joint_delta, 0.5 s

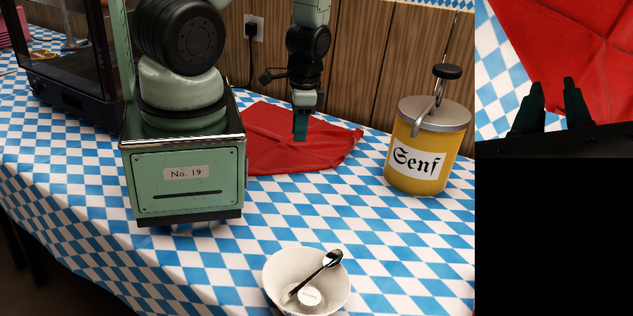R joints -29 41 0 139 -8 1 47, 269 121 87, 0 0 -100, 18 98 0, 27. Camera -2 -694 573, 12 82 -55, 99 -14 0

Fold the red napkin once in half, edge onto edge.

R464550500478625474615503
